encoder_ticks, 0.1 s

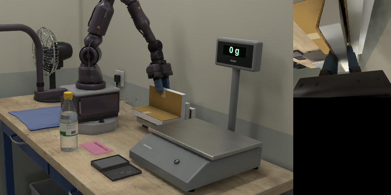R joints -51 14 11 136 -47 28 102, 196 238 183, 34 0 -94, 0 100 0, 24. Camera 1409 -736 521, -78 57 -24, 59 81 3
1471,2206,2168,3597,1516,2363,3212,24

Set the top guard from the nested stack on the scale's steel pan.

1531,2115,2200,3593,1644,2415,3041,14
